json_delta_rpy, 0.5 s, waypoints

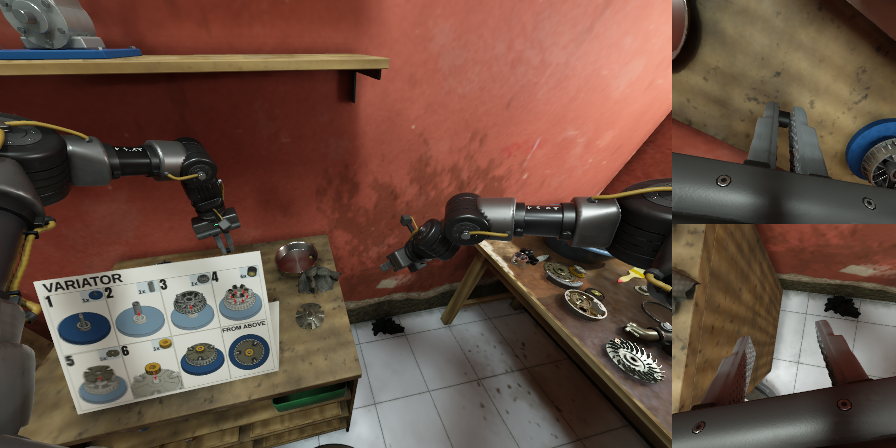R 607 -95 103, 39 32 -87, 63 -78 0, 55. L 568 406 136, -3 -2 -100, -62 78 0, 11. Base. Camera 135 12 621, 77 11 -63, 14 -99 0

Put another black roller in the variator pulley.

{"right": {"position": {"x": 0.0, "y": 0.2, "z": 0.0}}, "left": {"position": {"x": -43.2, "y": 130.9, "z": -8.8}, "rotation": {"roll": 1.2, "pitch": -1.9, "yaw": -34.3}, "grip": 0.00}}
